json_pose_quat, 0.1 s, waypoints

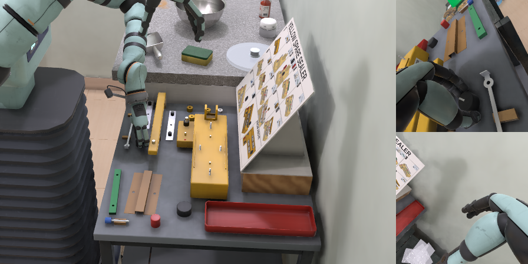R 450 -354 1368, 0 0 -100, 100 0 0, 81, tips 13 -10 103, 18 89 104, 3 89 105. L 328 33 817, 0 -1 -100, -41 91 -1, 34, tips 12 -16 104, 18 -63 105, 3 -63 105. Base. Camera 515 -1179 1769, -1 80 -60, 100 4 4
{"right": {"position": [0.450, -0.354, 1.368], "rotation": [0.000, -0.708, -0.707, -0.002], "gripper": 0.081, "thumb": [0.013, -0.010, 0.103], "index": [0.018, 0.089, 0.104], "middle": [0.003, 0.089, 0.105]}, "left": {"position": [0.328, 0.033, 0.817], "rotation": [0.002, 0.211, -0.978, 0.003], "gripper": 0.034, "thumb": [0.012, -0.016, 0.104], "index": [0.018, -0.063, 0.105], "middle": [0.003, -0.063, 0.105]}, "base": [0.000, 0.000, 0.000]}

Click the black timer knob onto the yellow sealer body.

{"right": {"position": [0.446, -0.349, 1.317], "rotation": [0.001, -0.707, -0.707, 0.000], "gripper": 0.059, "thumb": [0.013, 0.004, 0.104], "index": [0.018, 0.074, 0.105], "middle": [0.003, 0.074, 0.105]}, "left": {"position": [0.328, 0.032, 0.818], "rotation": [-0.002, 0.211, -0.978, 0.000], "gripper": 0.023, "thumb": [0.012, -0.022, 0.104], "index": [0.018, -0.056, 0.105], "middle": [0.003, -0.056, 0.105]}}
